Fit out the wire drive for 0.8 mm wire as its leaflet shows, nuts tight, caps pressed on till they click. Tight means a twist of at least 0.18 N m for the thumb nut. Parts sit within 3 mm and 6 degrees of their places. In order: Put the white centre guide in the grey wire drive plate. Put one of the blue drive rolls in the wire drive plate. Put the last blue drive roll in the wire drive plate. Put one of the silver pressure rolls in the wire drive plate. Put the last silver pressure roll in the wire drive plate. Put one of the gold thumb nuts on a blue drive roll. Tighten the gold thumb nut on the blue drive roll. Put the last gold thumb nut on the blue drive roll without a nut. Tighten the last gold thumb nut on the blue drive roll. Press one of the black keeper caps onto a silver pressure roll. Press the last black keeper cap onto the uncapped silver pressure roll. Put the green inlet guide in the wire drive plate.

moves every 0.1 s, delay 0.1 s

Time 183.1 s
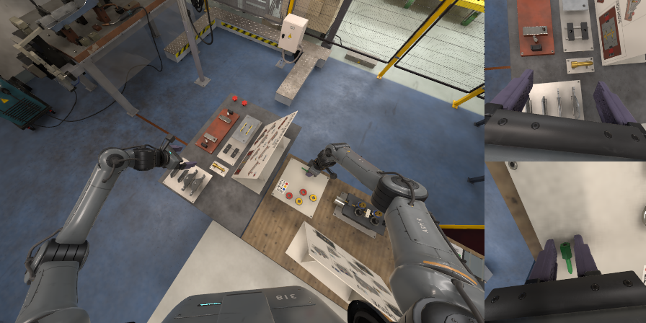C568 R600732323500600499442500419016e606612269 L437672325538584540569503428094e382620230

hold
hold
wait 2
R500490500e509491500
R502479499e519484497
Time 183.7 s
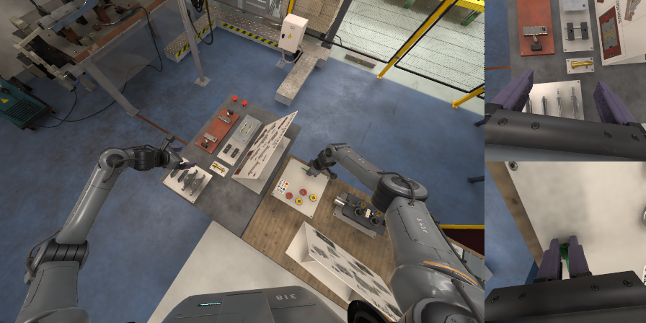C568 R600730323500600500442500419015e608610269 L437672325538584540569503428094e382620230

R510470493e530479489
R518467485e536477482
R526468478e538475476
R531473473500499500500
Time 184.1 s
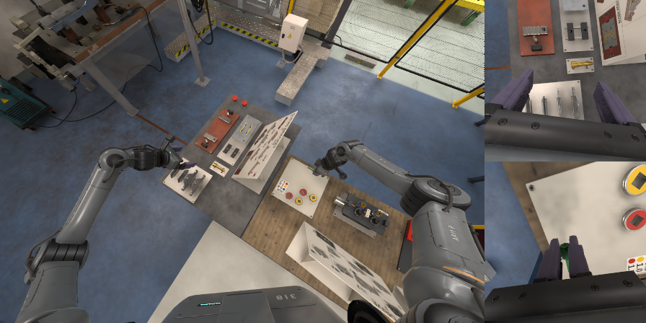C568 R608716317500600500442500419015e623600262 L437672325538583540569503428094e382620230

R534477470
R535481469
R536483469500499501500
R536485469
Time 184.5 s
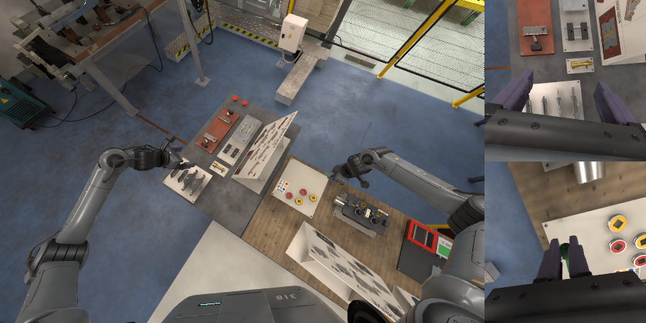C568 R623707304500600500443500418015e637590248 L437672325538583540569503428094e382620230

R537487468500499500500
R537489468
R538490468500499500500
R538491468
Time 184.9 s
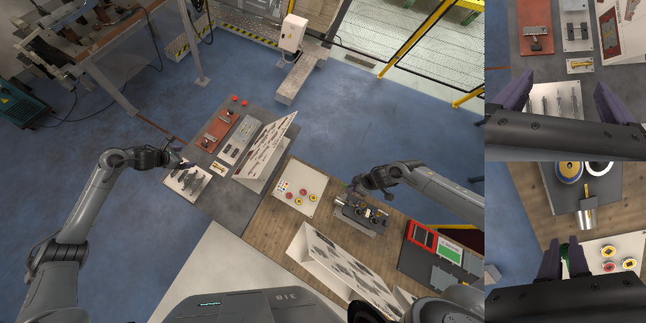C568 R640702289500600500444500417015e644581235 L437672325538583540569503428094e382620230

R537492467499499500500
R538494467
R539495467500499500500
R538496467
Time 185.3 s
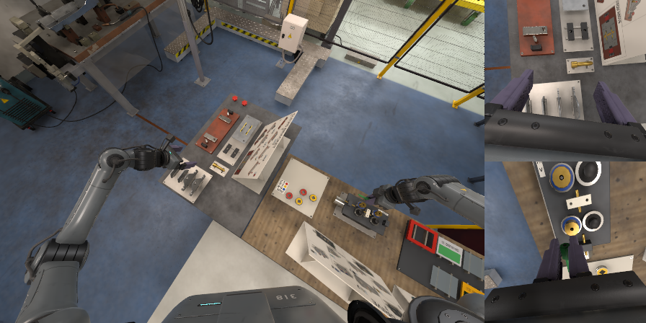C568 R657699275500600499445500416015e647573226 L437672325538583540569503428094e382620230

R538498467500499500500
R538500467
R539503467
R538505467500499500500
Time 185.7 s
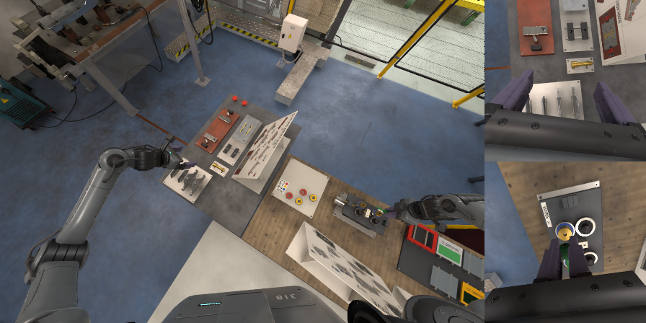C568 R674699260500600499446499416015e648570221 L437672325538583540569503428094e382620230

R537510468
R536515470
R530524474501499499500
R524530479
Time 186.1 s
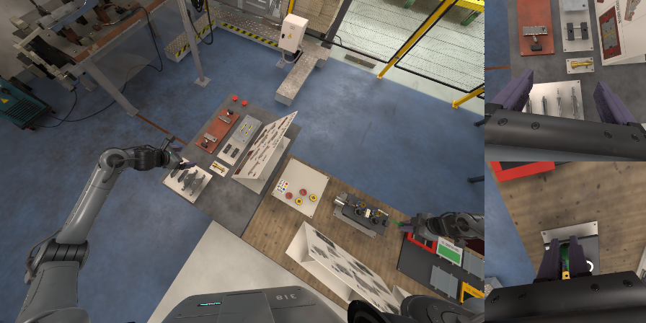C568 R690706246500600500448500415015e647576223 L437672325538583540569503428094e382620230

R513529488
R504522496
R500512500
hold
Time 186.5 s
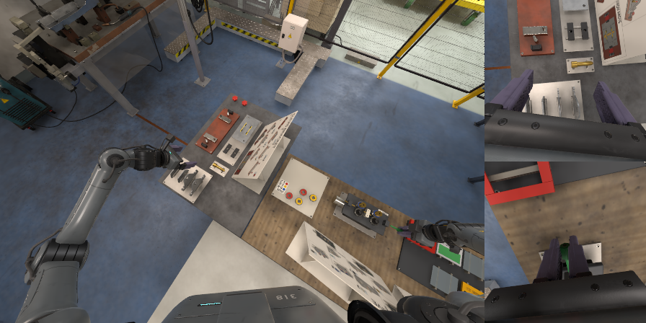C568 R693716243500600500448500415015e645586226 L437672325538584540569503428094e382620230

hold
hold
R499501501499500500500
R498500501499500499500
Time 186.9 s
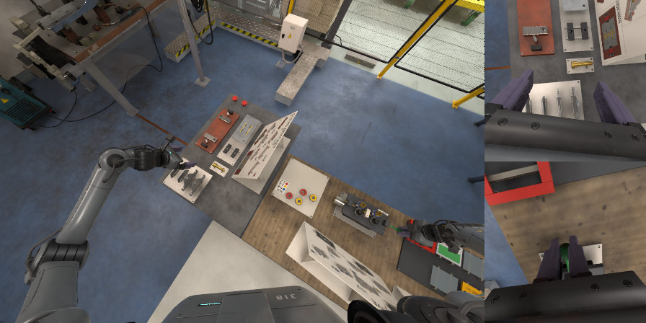C568 R693716243501600500448500415015e645586226 L437672325538584540569503428094e382620230

R496500501
R496500502
R495500503
R495500503
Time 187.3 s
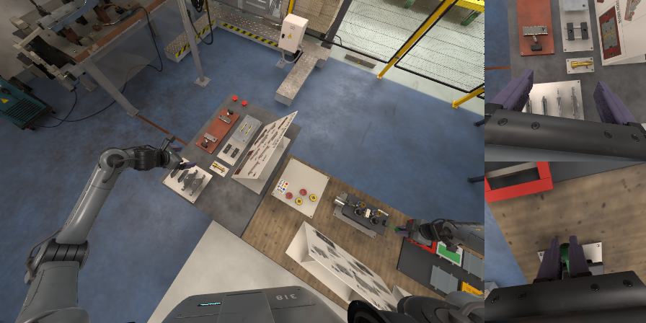C568 R691716244501600499448500415015e645585226 L437672325538584540569503428094e382620230

R497500502
R498500502
R498500501
hold
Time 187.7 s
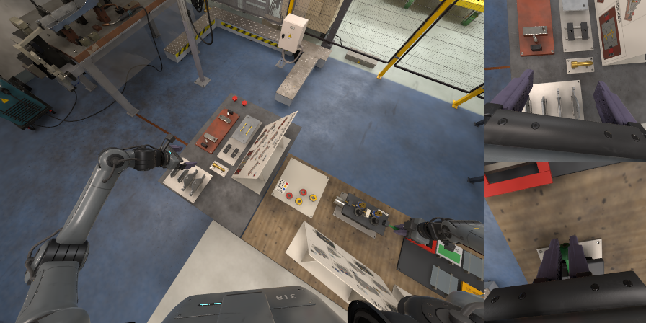C568 R690716245501600499448500415015e645585226 L437672325538584540569503428094e382620230

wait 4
R500500499
hold
hold
R497500501
R494500503
R492500504
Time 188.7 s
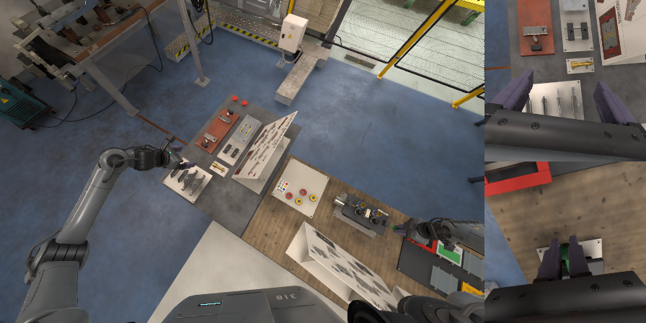C568 R689716245502600499447500415015e645584226 L437672325538583540569503428094e382620230

R491500505
R491501505
R491501504
R492500504
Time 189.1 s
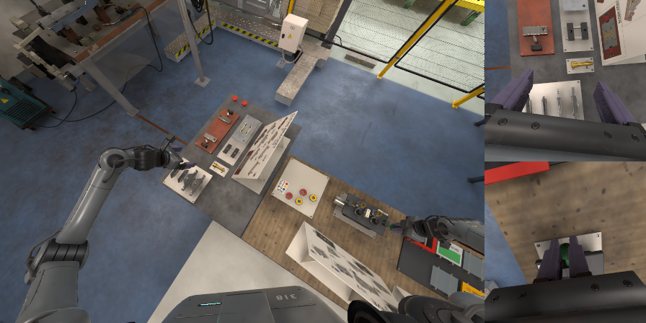C568 R686716247501600499448500415015e646583226 L437672325538584540569503428094e382620230

R493500503
R495500502
hold
hold
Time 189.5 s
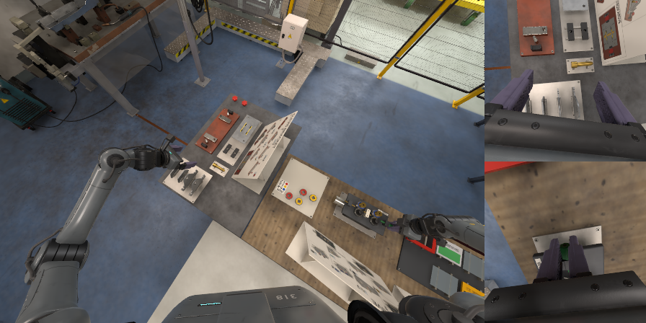C568 R684716249502600499448500415015e646582226 L437672325538584540569503428094e382620230

R499501500500499501515
R499501500500499501513
R498500500500500500500
hold
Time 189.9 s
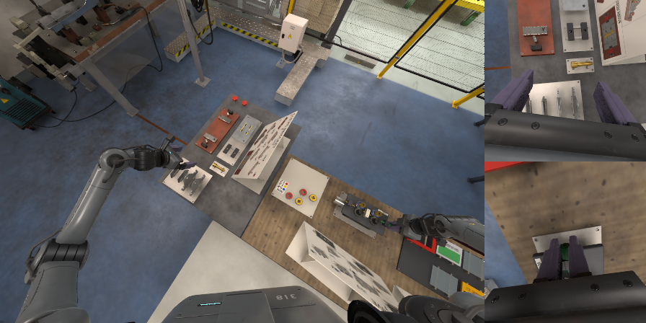C568 R684716249502600499448500415015e646582226 L437672325538583540569503428094e382620230

hold
R501500500
R502496500
R500490500
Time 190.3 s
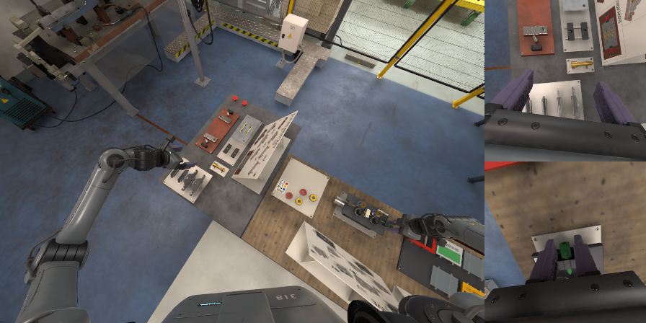C568 R683715249501600499448500415028e646582226 L437672325538584540569503428094e382620230

R500483500500500500522
R501477500
R500470500
R500461500
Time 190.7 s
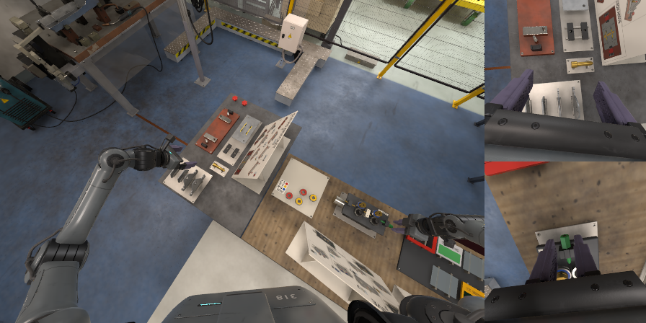C568 R683705249501600499448500415037e648572222 L437672325538583540569503428094e382620230

R500457501e503469479 Le500500500
R500458500
R499465500
R500475500
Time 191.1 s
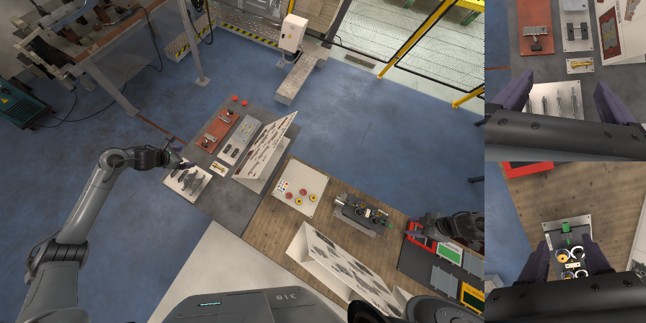C568 R683687249502600500448500415050e648560212 L437672325538583540569503428094e382620230

R500487500
R500495500
hold
hold
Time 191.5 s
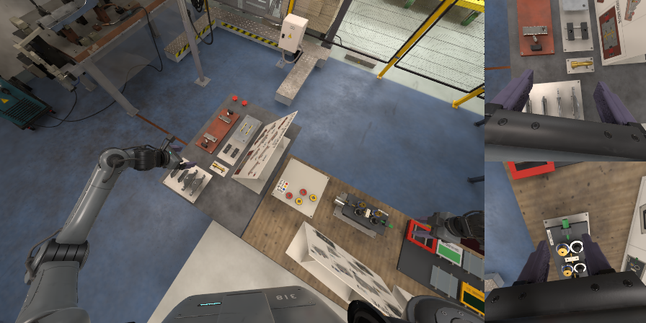C568 R683683249501600499448500415050e648557211 L437672325538584540569503428094e382620230

hold
hold
hold
hold
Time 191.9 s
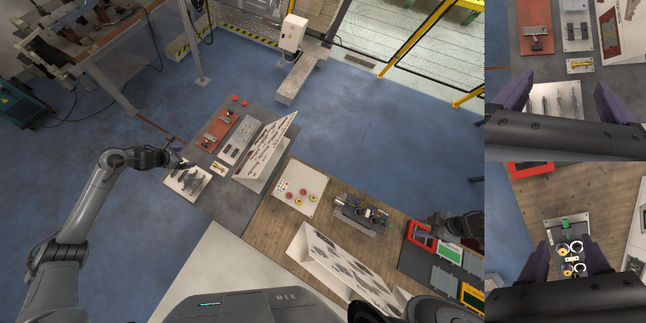C568 R683683249501600499448500415050e648557211 L437672325538584540569503428094e382620230

hold
hold
hold
hold
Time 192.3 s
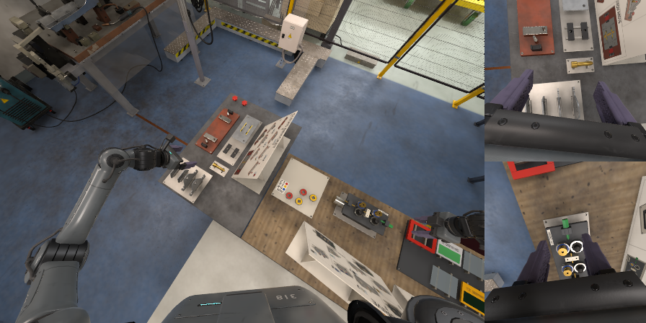C568 R683683249501600499448500415050e648557211 L437672325538584540569503428094e382620230

done
